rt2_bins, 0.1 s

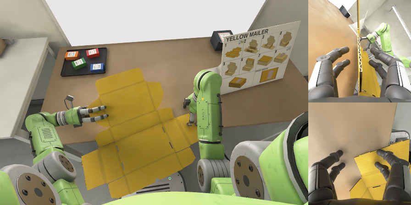R 388 -229 756, -3 5 -100, -100 6 3, 81, tips 18 -48 147, 18 49 146, -18 48 146, -18 -48 146. L 420 170 846, 15 -98 -10, -64 -18 75, 50, tips 19 33 147, 18 -33 147, -18 -33 147, -18 33 147. Base. Camera 92 -6 1435, 50 -7 -87, -13 -99 0

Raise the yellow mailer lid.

0 128 128 128 128 128 128 122 128 128 128 128 128 128 128 128 128 128 128 128 121 125 123 128 128 127 153 128 128 128 128 128 128 128 128 128 128 128 128 128 128 128
